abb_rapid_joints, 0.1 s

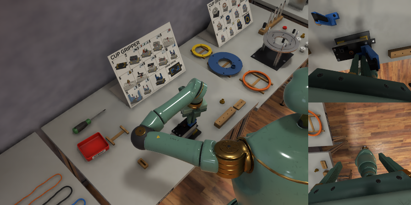R joints 141 84 -111 131 -119 130 -129, 330 -360 233, -1 0 -100, -77 -64 0, 110. L joints 80 56 -68 126 -140 126 28, 397 235 124, 0 0 -100, 8 -100 0, 8. Torso joints 305. Base. Camera -325 598 1184, 62 -17 -76, -26 -97 0
T_ROB_R: MoveAbsJ [140.9,83.9,-110.8,130.9,-119.2,129.9,-128.7], vmax, fine, tool0;
T_ROB_R: g_MoveTo 110.0;
T_ROB_L: MoveAbsJ [79.6,56.1,-68.3,126.3,-139.5,125.9,27.8], vmax, fine, tool0;
T_ROB_L: g_MoveTo 8.0;
Set_torso [304.8];
Set_base [0.0,0.0,0.0];

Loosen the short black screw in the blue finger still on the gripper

T_ROB_L: MoveAbsJ [79.7,56.3,-68.4,126.4,-139.3,125.6,26.8], vmax, fine, tool0;
T_ROB_L: g_MoveTo 0.4;
Set_base [0.0,0.2,0.0];
